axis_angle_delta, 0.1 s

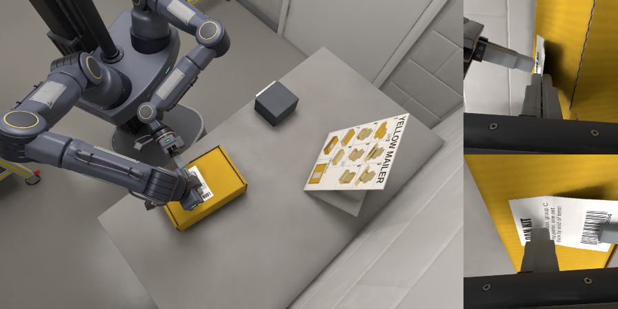R 547 -337 104, 18 29 -94, -86 52 0, 0. L 480 -301 100, 83 -50 -26, -22 14 -97, 0. Base. Camera 745 -505 964, -17 35 -92, 89 45 0

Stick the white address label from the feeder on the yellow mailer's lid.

right position: -1.5 0.9 0.0; rotation: 0.84 0.23 0.48 0.1; gripper: 0.0
left position: 0.0 0.0 0.0; rotation: 0.24 -0.29 -0.93 0.1
base: 0.0 0.0 0.0
